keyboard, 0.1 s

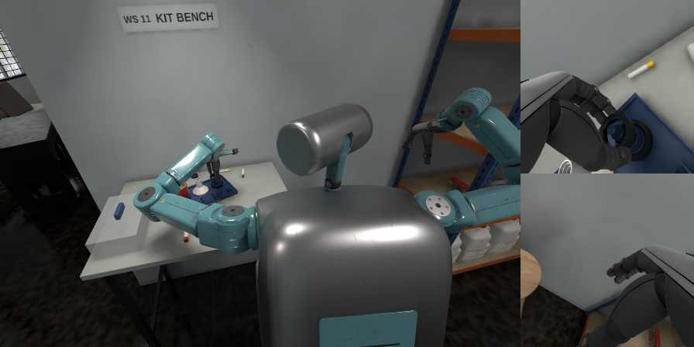R 528 393 722, 0 100 0, -6 0 100, 96, tips 15 -12 123, 21 106 124, 4 106 125. L -225 551 871, 0 100 0, 48 0 -88, 42, tips 15 -17 124, 24 -75 125, 7 -74 125. Base. Camera 616, -2 53 85, 100 4 0

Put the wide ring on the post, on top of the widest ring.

L> d1 f1 x15
